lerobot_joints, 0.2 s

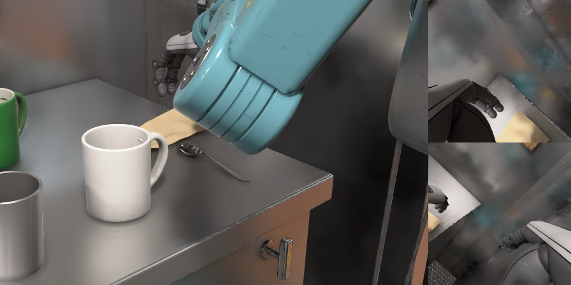R joints 20 -5 -27 130 -14 -114 18, 398 -97 216, 0 0 -100, 100 0 0, 96, tips 15 -12 123, 21 106 124, 4 106 125. L joints 26 22 -51 99 -5 -65 52, 496 98 55, 21 -1 -98, -97 9 -21, 64, tips 15 -7 124, 21 -86 125, 4 -86 125. Torso joints 466. Camera -209 740 400, 65 -65 -40, -70 -71 2
{"right_j1.pos": 19.9, "right_j2.pos": -4.9, "right_j3.pos": -26.8, "right_j4.pos": 130.4, "right_j5.pos": -14.0, "right_j6.pos": -114.5, "right_j7.pos": 18.3, "right_grip.pos": 100, "right_thumb_x.pos": 15.0, "right_thumb_y.pos": -12.0, "right_thumb_z.pos": 123.1, "right_index_x.pos": 21.2, "right_index_y.pos": 105.6, "right_index_z.pos": 124.3, "right_middle_x.pos": 4.0, "right_middle_y.pos": 106.3, "right_middle_z.pos": 125.3, "left_j1.pos": 26.3, "left_j2.pos": 21.7, "left_j3.pos": -50.8, "left_j4.pos": 99.3, "left_j5.pos": -4.8, "left_j6.pos": -64.7, "left_j7.pos": 51.6, "left_grip.pos": 67, "left_thumb_x.pos": 14.9, "left_thumb_y.pos": -6.8, "left_thumb_z.pos": 124.3, "left_index_x.pos": 21.4, "left_index_y.pos": -86.1, "left_index_z.pos": 125.1, "left_middle_x.pos": 4.0, "left_middle_y.pos": -86.4, "left_middle_z.pos": 125.4, "t1.pos": 465.6}

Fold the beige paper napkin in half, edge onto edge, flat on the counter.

{"right_j1.pos": 19.8, "right_j2.pos": -4.9, "right_j3.pos": -26.8, "right_j4.pos": 130.3, "right_j5.pos": -14.0, "right_j6.pos": -114.4, "right_j7.pos": 18.4, "right_grip.pos": 100, "right_thumb_x.pos": 15.0, "right_thumb_y.pos": -12.0, "right_thumb_z.pos": 123.1, "right_index_x.pos": 21.2, "right_index_y.pos": 105.6, "right_index_z.pos": 124.3, "right_middle_x.pos": 4.0, "right_middle_y.pos": 106.3, "right_middle_z.pos": 125.3, "left_j1.pos": 24.3, "left_j2.pos": 17.8, "left_j3.pos": -50.4, "left_j4.pos": 96.6, "left_j5.pos": -12.8, "left_j6.pos": -67.1, "left_j7.pos": 58.2, "left_grip.pos": 67, "left_thumb_x.pos": 15.0, "left_thumb_y.pos": -6.7, "left_thumb_z.pos": 124.3, "left_index_x.pos": 21.4, "left_index_y.pos": -86.3, "left_index_z.pos": 125.1, "left_middle_x.pos": 4.1, "left_middle_y.pos": -87.1, "left_middle_z.pos": 125.4, "t1.pos": 465.7}
